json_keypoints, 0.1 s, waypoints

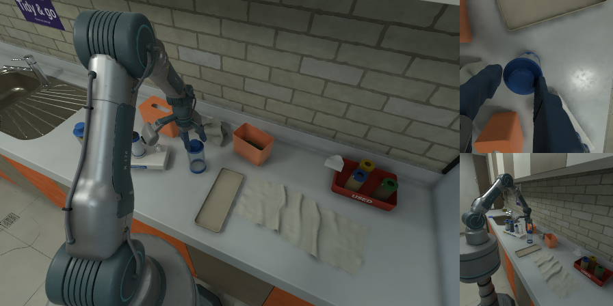R 531 221 164, 0 0 -100, -93 37 0, 58. Base. Camera 49 -263 901, 56 33 -76, 53 -85 1
{"arm": {"points": [531.2, 221.1, 284.0, 567.0, 207.0, 163.9, 494.6, 235.4, 164.1]}, "base": [0.0, 0.0, 0.000]}

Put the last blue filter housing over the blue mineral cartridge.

{"arm": {"points": [535.2, 220.0, 282.0, 566.4, 207.7, 161.9, 503.4, 232.5, 162.1]}, "base": [0.0, -0.1, 0.000]}
